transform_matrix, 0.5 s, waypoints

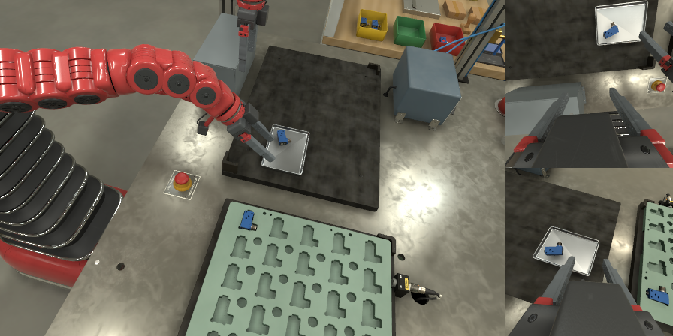R 792 26 77, 64 15 -75, 23 -97 0, 55. L 680 212 189, 0 0 -100, 0 -100 0, 80. Camera 838 -527 700, -9 61 -79, 97 24 7
right matrix: 0.731 0.231 0.642 0.792 0.176 -0.973 0.150 0.026 0.660 0.003 -0.752 0.077; gripper: 0.055
left matrix: 1.000 0.001 -0.004 0.680 0.001 -1.000 0.000 0.212 -0.004 0.000 -1.000 0.189; gripper: 0.080

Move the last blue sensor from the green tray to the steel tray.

right matrix: 0.757 0.010 0.654 0.775 0.005 -1.000 0.009 -0.153 0.654 -0.004 -0.757 0.062
left matrix: 1.000 0.000 -0.002 0.680 0.000 -1.000 0.001 0.212 -0.002 -0.001 -1.000 0.189
